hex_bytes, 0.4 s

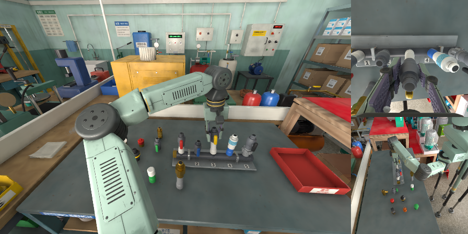R 164 358 417, 12 99 0, 99 -12 -6, 33. Base. Camera 515, 0 54 84, 100 0 0

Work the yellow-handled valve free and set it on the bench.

7FC7E78017C47FB800CFB800800800
